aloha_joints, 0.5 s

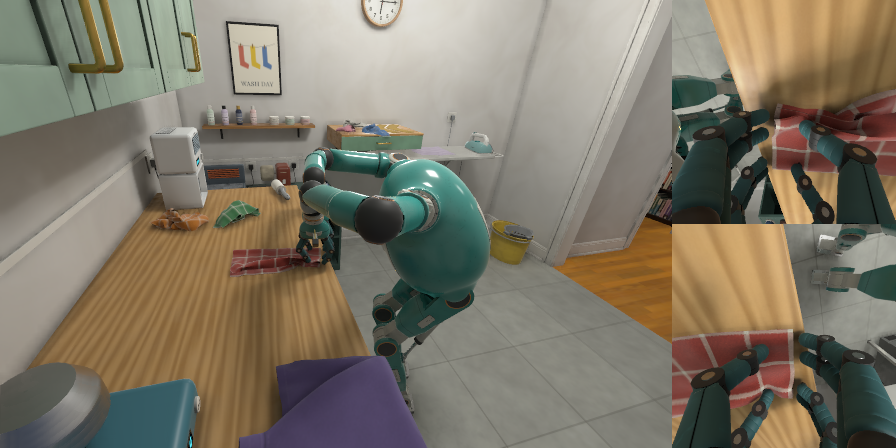R joints 125 19 -73 90 100 -84 -89, 371 169 902, -7 13 -99, -99 -14 5, 33, tips 0 -26 146, 12 24 147, -12 25 147. L joints 136 100 -103 136 -70 74 67, 362 249 904, -3 -13 -99, 99 15 -5, 33, tips 0 25 146, 12 -24 146, -12 -25 147. Torso joints 376. Base. Camera 236 1059 1433, 7 -89 -44, -99 -10 3
[2.370, 1.745, -1.789, 2.367, -1.225, 1.291, 1.176, 0.26, 0.000, 0.025, 0.146, 0.012, -0.024, 0.146, -0.012, -0.025, 0.147, 2.180, 0.331, -1.271, 1.574, 1.738, -1.468, -1.562, 0.26, 0.000, -0.026, 0.146, 0.012, 0.024, 0.147, -0.012, 0.025, 0.147, 0.376, 0.000, 0.000, 0.000]

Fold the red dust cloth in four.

[2.357, 1.741, -1.794, 2.369, -1.238, 1.278, 1.177, 0.26, 0.000, 0.026, 0.146, 0.012, -0.024, 0.147, -0.012, -0.025, 0.147, 2.169, 0.325, -1.279, 1.571, 1.727, -1.460, -1.562, 0.26, 0.000, -0.025, 0.146, 0.012, 0.024, 0.147, -0.012, 0.025, 0.147, 0.376, 0.000, 0.000, 0.000]
